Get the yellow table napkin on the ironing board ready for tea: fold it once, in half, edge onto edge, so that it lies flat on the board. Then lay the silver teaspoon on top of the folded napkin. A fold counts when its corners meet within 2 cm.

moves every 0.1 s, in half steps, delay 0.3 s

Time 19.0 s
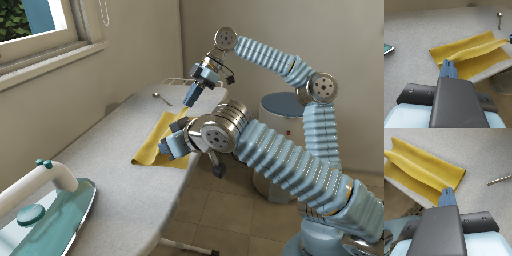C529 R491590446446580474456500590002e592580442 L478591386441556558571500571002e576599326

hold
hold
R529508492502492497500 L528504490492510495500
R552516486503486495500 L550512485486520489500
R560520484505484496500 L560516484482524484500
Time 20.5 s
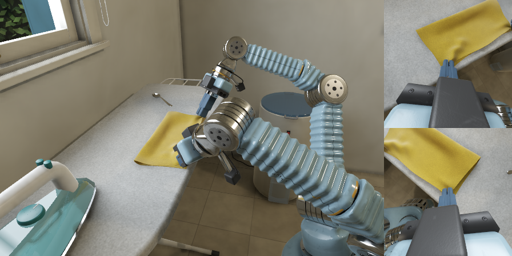C529 R502599443452582470446500584001e602583447 L489599384458572556580500560001e577597324

R502496497500498500500
L503498499
hold
R503498499
hold
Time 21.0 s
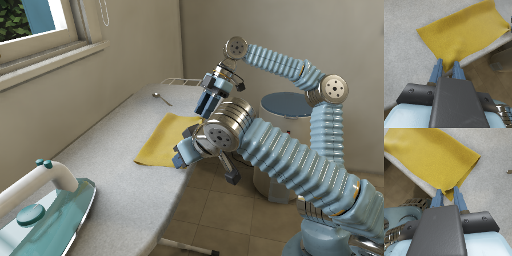C529 R502599443452582470446499584028e602583447 L489598383458572556580500560027e577597323

hold
R507482500
R509468497
R503466488
R494476480
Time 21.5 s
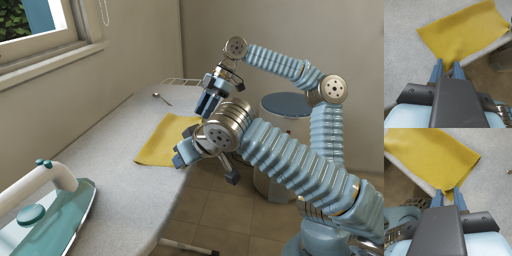C529 R502598443452582470446499584028e602583447 L489599383458572556580500560027e577597323

hold
R499494494
hold
hold
hold
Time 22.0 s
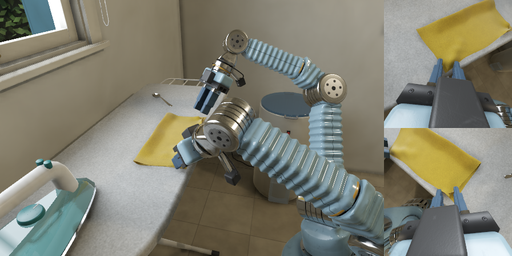C529 R502594441452582470446499584028e600582445 L489599383458572556580500560027e577597323

R498500492500502500472
R494504487
R488512485
R486516489497500501500
R488520490
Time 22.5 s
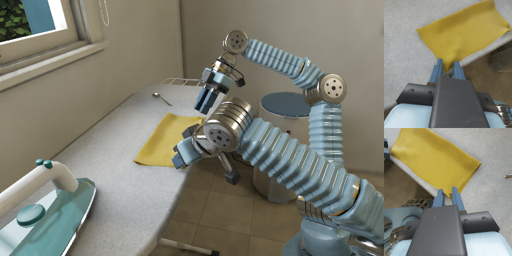C529 R501594439452582470447499585007e600582445 L489599383458572556580500560027e577597323

R489518491
R493512493
R496508495
hold
hold
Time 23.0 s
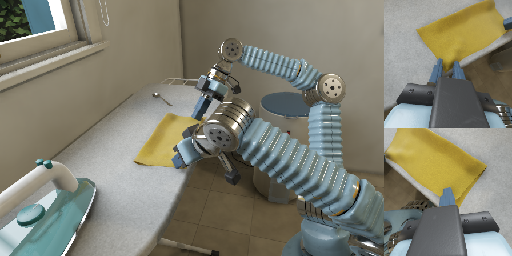C529 R497599437452582469447500584000e599582445 L489599383458572556580500560027e577597323

R507498507
R514498516
R518498524
R518498524
R513498513
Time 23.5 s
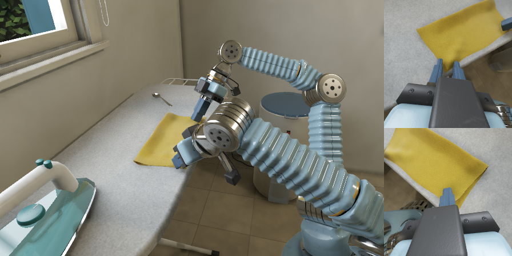C529 R498600438451582469446500584000e600582446 L489599383458572556580500560027e577597323

R508496505
R508488505
R513476509
R521464511
R526462512
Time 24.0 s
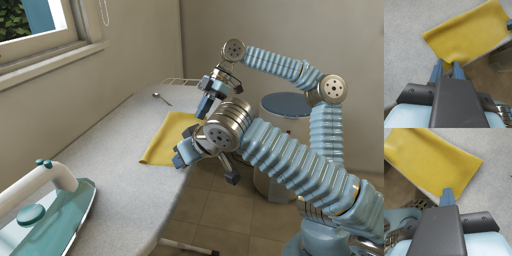C529 R501599442452582469447500584000e601583447 L489599383458572556580500560028e577597323

R519474507
hold
hold
hold
R503496499 L509480497503502502500
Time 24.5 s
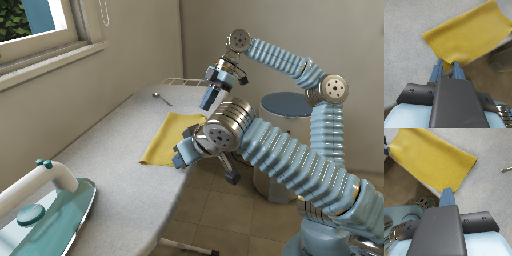C529 R504593444451582469447500585000e602583446 L489599383458572556580500560028e577597323

L512466493507502507500
L514460490511502509500
L513466491510502506500
L509476494
L504490498502502501500
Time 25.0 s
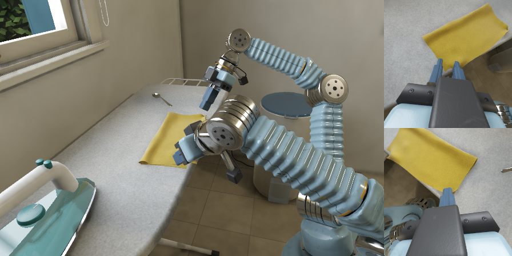C529 R504593444452582469447500584000e602583446 L490594382456568559581501559027e580593319

hold
L503498499
hold
R503498502 L509498513503498502472
R507500507 L516504539508496505500
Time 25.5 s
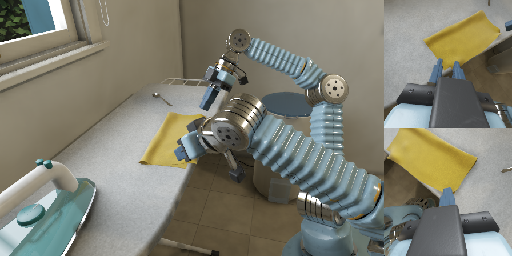C529 R504593444452582469447500585000e602583446 L491591382456566561581500558027e580592317

R504504505 L516510549510496506500
R497512498 L507516538e506494490
R488518490 L494520520e493506500
R486520489 L491522513e490512505
R489516491 L494516513e493510507
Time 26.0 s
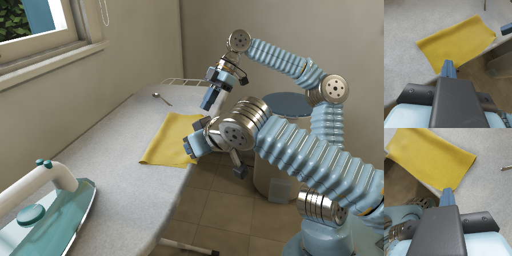C529 R504595445451582469447500585000e602583447 L493594389453561563580500560000e584588314

R494514494 L496512509e494508506
R498508496 L497508505e496504502
R501504498 L500506500e497502501
R501502498 Le498502499
R501502498 L503500499
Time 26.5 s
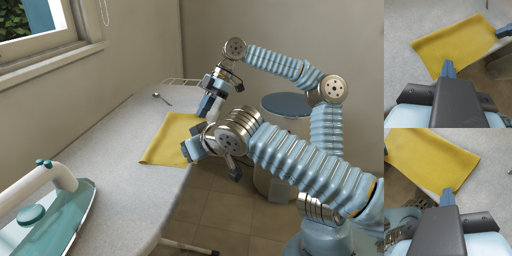C529 R501600443451582469446500584000e602583447 L491599392453561563580500560000e582590314

hold
hold
hold
R504494500 L503498499
R508484503
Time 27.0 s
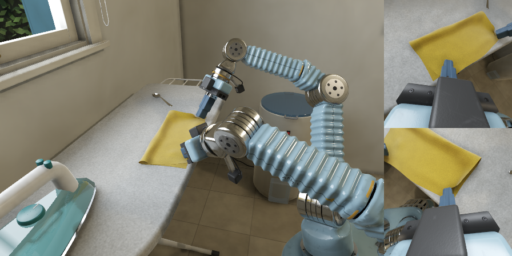C529 R501600443451582469447500585000e602583447 L491599392453561564580500560000e582590314

R515476507
R520470510 L501498498
R521468511 L498498496
R518472509 L492498495
R513482506 L485498490
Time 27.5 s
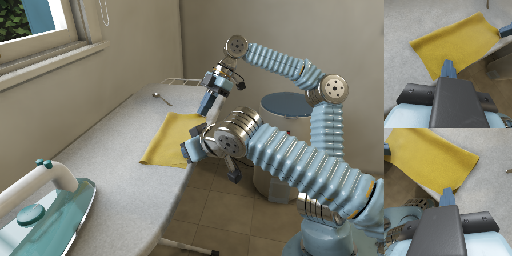C529 R504596444451582469447500585000e602583447 L491599392453561563580500560000e582590314

R506490502 L483498489
L484498488
L486498489
L490498494
L495498497
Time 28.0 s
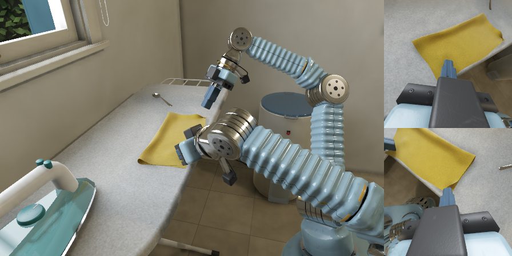C529 R506593446451582469447500585000e602583446 L487599390453561564580499560000e579593316

hold
L501496498
L503490495
L507482493
L513472487
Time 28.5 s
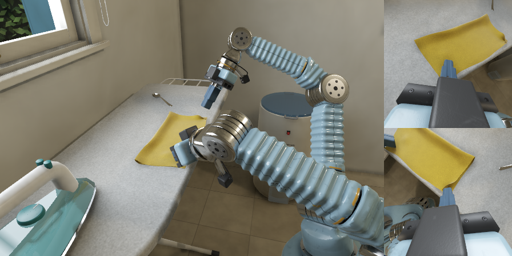C529 R506593446452582469447500585000e602583446 L485599389453561564580499560000e578595317

L515468484
L517466480
L516468482
L512478489
hold
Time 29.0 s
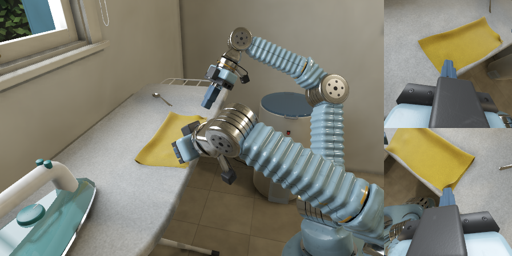C529 R506593446452582469447500585000e602583446 L487593386453561563580500560000e579593317

hold
hold
hold
R498500492503512492500 L504498498499498502500
R494502487504524483500 L504500498
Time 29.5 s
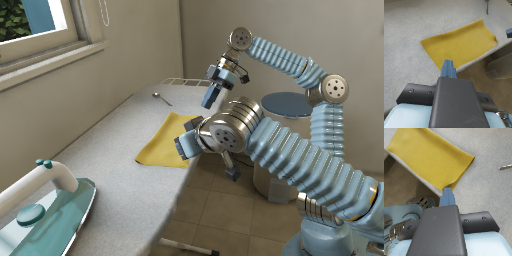C529 R506593446452582469447500585000e602583446 L489591385453561563580500560000e580592316

R492502483505530477500 L502500497
R493500486505532477500
R494500484505532477500
R494500484504530479500
R492500483503530476500 L503496499
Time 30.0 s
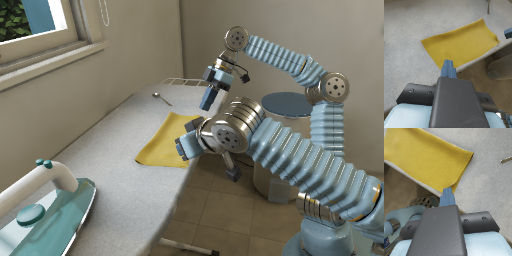C529 R504594443459589480464504593000e598578440 L489591384452561563580500561000e580592315

R492502483503530476500 L502498501
R494502484505532477500 L497508508
R496500483504530479500 L493518515
R495500482504530479500 L489524517
R493500481503530476500 L489524517
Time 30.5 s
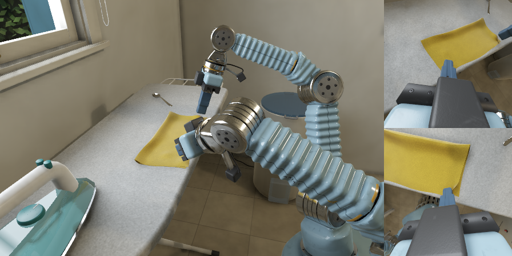C529 R502595439474596493491505599000e588574432 L488592385452561563580500561000e580592316

R495498482503530476500 L491520513
R495500482504528479500 L496516509
R498512489503518488500 L500508504
R498524496 L502504501
R501524503 L503500499
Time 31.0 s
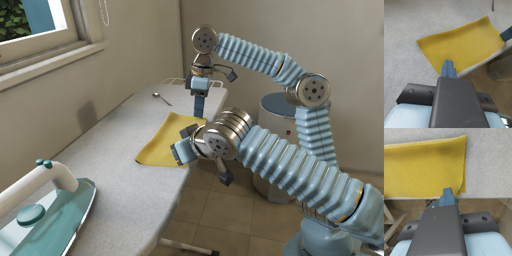C529 R500595435492600501518501598000e575573425 L485598389452562563580500560000e578594318

R502516504500500500500
R506506513
R509500523
R508494529
R508490529
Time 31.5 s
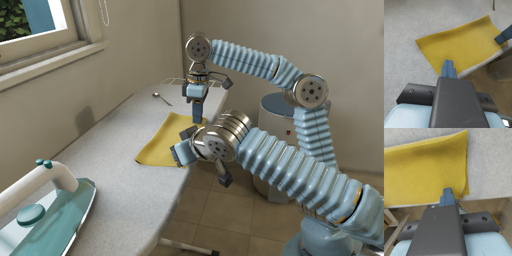C529 R499601436495600502522499598000e576573425 L485599389452561563580500561000e578594317

R509492527
R510494525
R509498523
R509502520
R506502513
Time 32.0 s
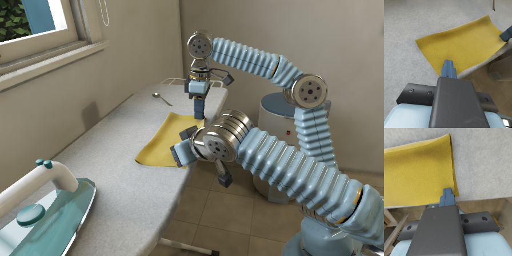C529 R501600443495600501521500598000e576573426 L485599389452561563580500561000e578594317

R504498505
hold
hold
R504498493
R506500490
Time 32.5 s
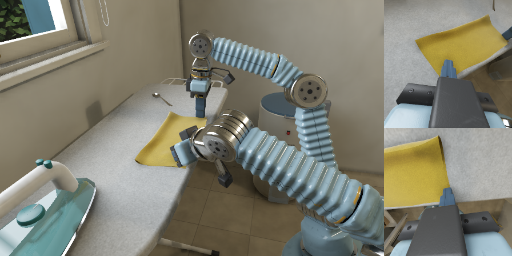C529 R502601446495600502521500598000e576573426 L485599389452561563580500561000e578594317

R505502492
R503502495
R503502499
R505498503
R505498508
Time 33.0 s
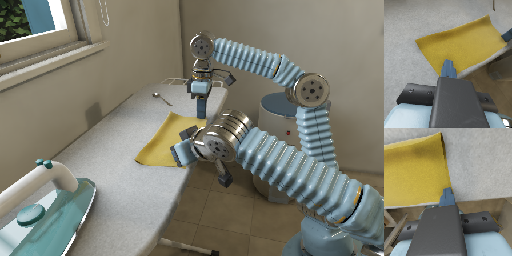C529 R502601444495600502521499598000e578573427 L485599389452561563580500561000e578594317

R503498509
R503494507
R503490502 L504496498
R503484499 L507488493
R502474501 L510476488
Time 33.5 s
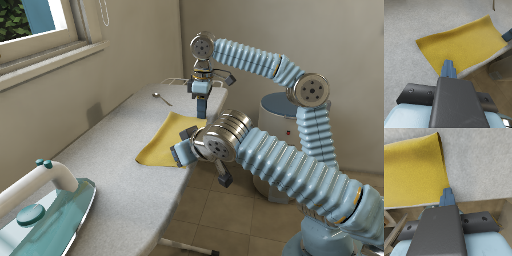C529 R503601446495600501521500598000e578573427 L485599389452561563580500561000e578594317

R499460509 L519460479
R495452518 L523456475
R496464514 L517468480
hold
hold
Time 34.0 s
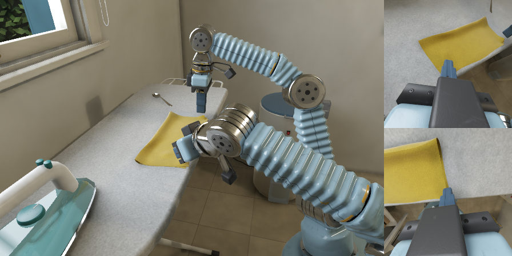C529 R502594448495600501521500598000e573573425 L488593385452561563580500561000e580592316

hold
hold
R506510506 L497510508
R509524513 L490522515
R509532513 L487530520
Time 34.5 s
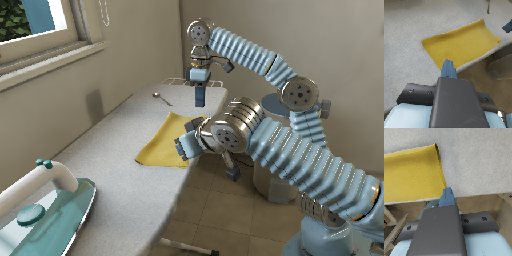C529 R502593449495600502521500598000e570574424 L489591385452561563580500561000e580592316

R507526504 L488526519500500500500
R505516496 L494520513
R502508489 L497514508
R498502484
R499496480
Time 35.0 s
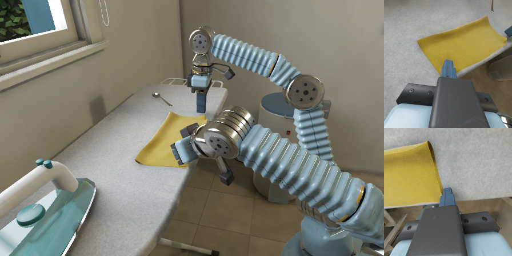C529 R503600450495600502521500598000e575573426 L485598389452562563580500560000e578594318

R498492477
R497490475
R497492475
R498494473
R499500476
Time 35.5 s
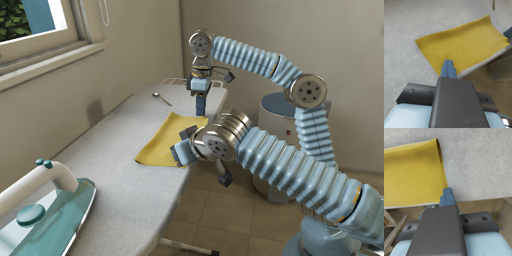C529 R502600446495600502521499598000e576573426 L485599389452562563580500560000e578594318

R500506478
R503506485
R503504492
R502500497
hold
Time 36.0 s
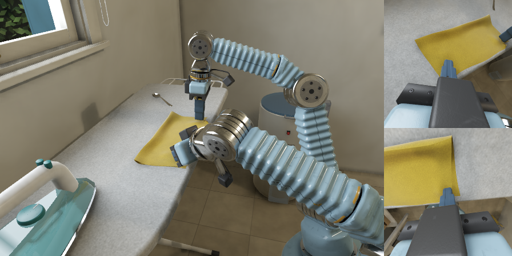C529 R501601440495600502521499598000e577573426 L485599389452562563580500560000e578594318

hold
hold
R503490499
R502484501
R503474507
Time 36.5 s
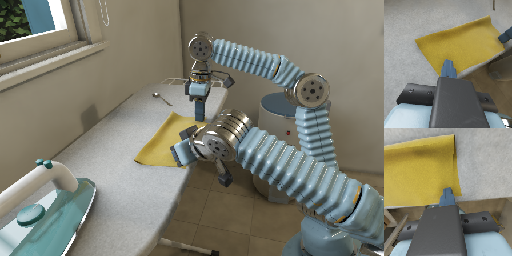C529 R501601440495600502521499598000e577573426 L485599389452562563580500560000e578594318

R500468514
R499462521
R498466522
R500476514
hold
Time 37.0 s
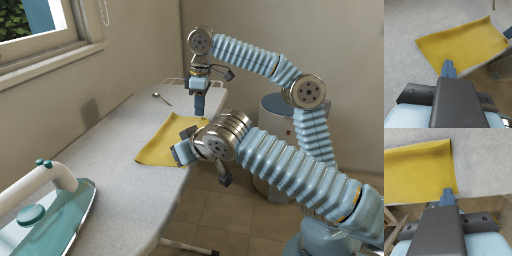C529 R501595443495600502521500598000e573573424 L485599389452562563580500561000e578594318

R503496499500500500500
hold
hold
R495498497497492512500
R488498492497482524500
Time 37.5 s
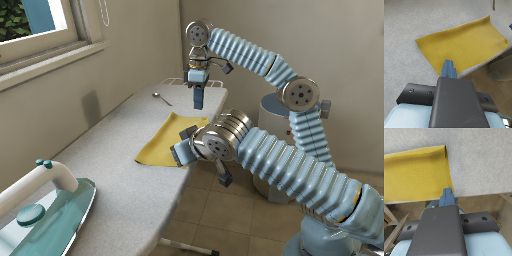C529 R500592444495600501521500598000e570574423 L485599389452562563580500560000e578594318

R487498487495478530500
R485498486494478532500
R485498486494478532500
R487496487496478533500e552508531
R487496487496478533500e550510532
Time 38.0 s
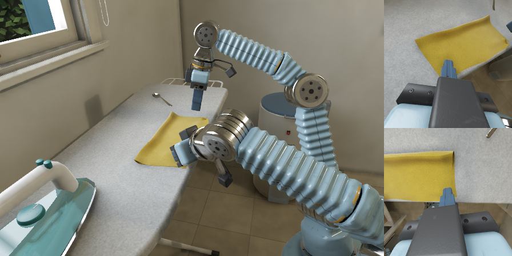C529 R497593442477597496508506600000e580573427 L485599389452562563580500560000e578594318

R487498487494478532500
R487498487494478532500
R490496486495478530500
R490494486495476530500
R488496485494476532500
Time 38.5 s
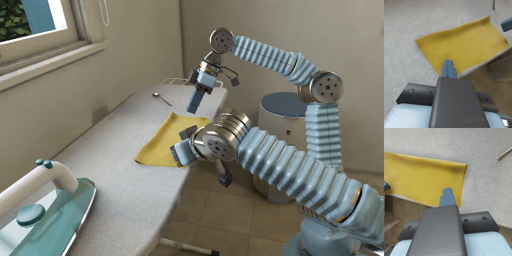C529 R493594439454587485486510599000e592575434 L485599389452562563580500560000e578594318

R488496485494478532500
R490494486494478532500
R490494486495478530500
R491494487495478530500
R493494486494478532500
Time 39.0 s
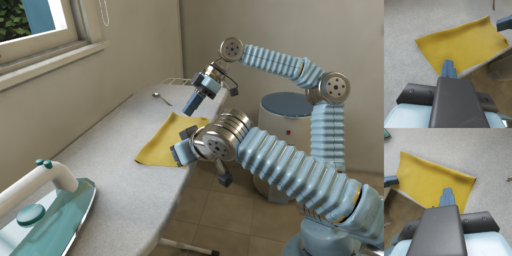C529 R490593436437571470464507593000e601580442 L485599389452562563580500560000e578594318

R493496486495480530500
R497496491497488519500
hold
hold
hold
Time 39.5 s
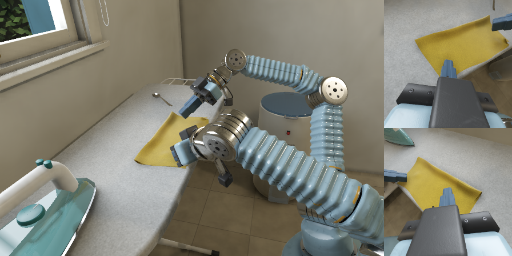C529 R487593433428554456448500585000e605588452 L485599389452562563580500561000e578594318

R513500501506498490500
R525504502513498480500
R532506502516498475500
R534506503516500475500
R533506504516500475500
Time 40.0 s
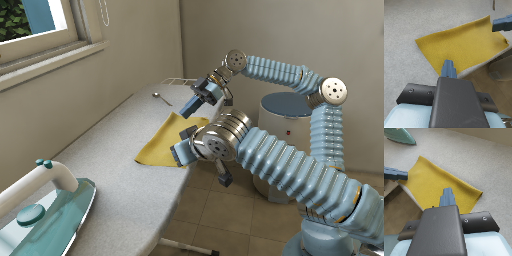C529 R489594433432559457447500585000e604586450 L485599389452562563580500560000e578594318

R530508505515500476500
R519514500510498485500
R507518497
R500518496
R499512497
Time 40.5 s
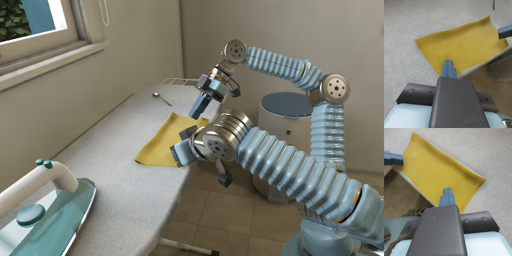C529 R496596434445576466447500585000e602582445 L485599389452562563580500560000e578594318

R498504499
R495498497
R490496494
R485498493
R485498493
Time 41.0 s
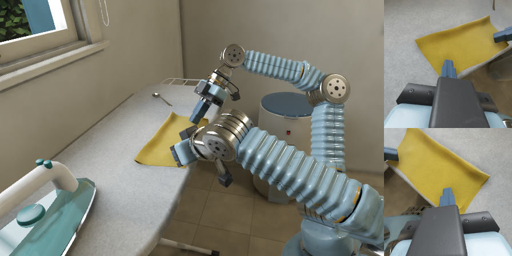C529 R495600433446577466447500585000e602582445 L485599389452562563580500560000e578594318

R489496495
hold
R498496499
hold
hold
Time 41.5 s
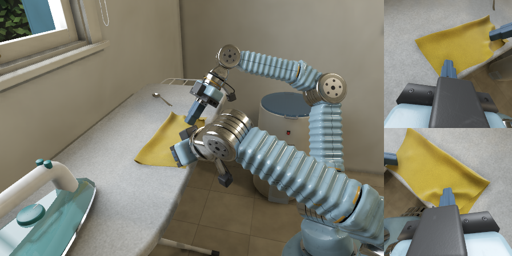C529 R492600432446577466446500584000e599581444 L485599389452562563580500560000e578594318

hold
R504498505
R504498512
R503496514
R502496511
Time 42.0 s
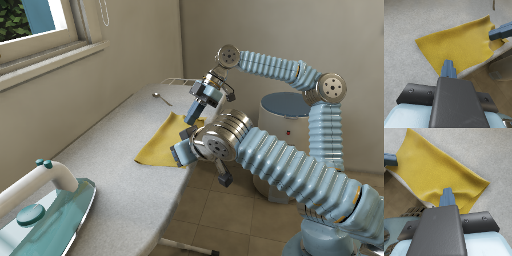C529 R492600432446577466447500584000e599581444 L485599389452562563580500560000e578594318

R503494507
R503490502
R507484500500494500500
R512478500500488500500
R517472504500484500500
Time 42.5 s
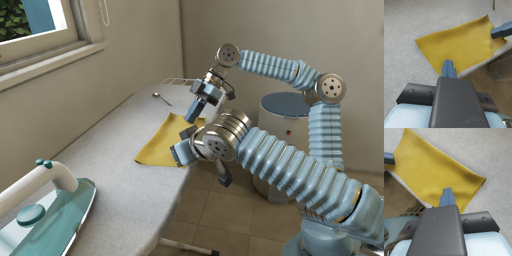C529 R492599435446577466447500585000e599581444 L485599389452562563580500560000e578594318

R518470505500484500500
R513478501500488500500
hold
hold
hold
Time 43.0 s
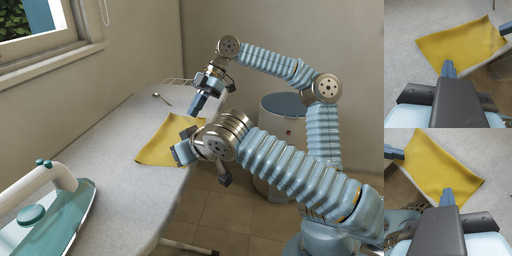C529 R495594436450577460437500578000e596582445 L485599389452562563580500560000e578594318

R502498501499514494514
R502498501499528487500
R500498500499536483500
R500498500499536483500
R502498501499536483500
